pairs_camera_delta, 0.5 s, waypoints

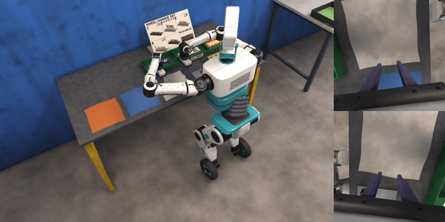R 144 -286 2058, 9 65 76, -45 -65 61, 50. L -46 -203 2007, 9 65 75, 45 65 -61, 50. Base. Camera 2264, -8 -65 -76

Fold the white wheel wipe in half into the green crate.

R: position x=+4 y=+29 z=+37 rotation rx=+0.0 ry=+0.2 rz=+0.2 | L: position x=+6 y=+29 z=+38 rotation rx=+0.1 ry=+0.0 rz=+0.0 | base forward=+0 left=+0 turn_left=+0.0
